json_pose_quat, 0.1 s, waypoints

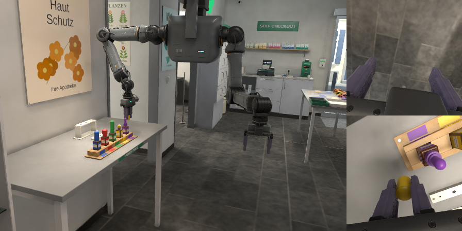R 102 -404 1011, 0 0 -100, 96 -28 0, 25. L 465 420 1026, 0 0 -100, 0 -100 0, 94. Base. Camera 1745 386 1473, -93 -27 -24, -29 96 3
{"right": {"position": [0.102, -0.404, 1.011], "rotation": [0.002, 0.801, 0.598, 0.001], "gripper": 0.025}, "left": {"position": [0.465, 0.420, 1.026], "rotation": [0.000, 1.000, 0.000, 0.000], "gripper": 0.094}, "base": [0.000, 0.000, 0.000]}

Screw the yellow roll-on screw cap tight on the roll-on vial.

{"right": {"position": [0.184, -0.400, 1.051], "rotation": [0.002, 0.716, 0.698, 0.002], "gripper": 0.000}, "left": {"position": [0.465, 0.419, 1.026]}}
